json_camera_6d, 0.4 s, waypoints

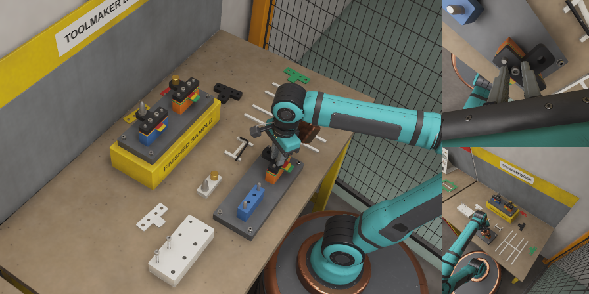R 165 32 1555, -6 65 76, -46 -69 56, 20. Camera 1292, 7 -65 -76
{"arm": {"position": [0.165, 0.032, 1.555], "rotation": [-0.885, 0.318, -0.341, -0.463, -0.688, 0.559], "gripper": 0.020}}

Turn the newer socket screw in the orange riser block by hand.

{"arm": {"position": [0.165, 0.032, 1.555], "rotation": [-0.256, 0.721, -0.644, -0.965, -0.233, 0.123], "gripper": 0.020}}
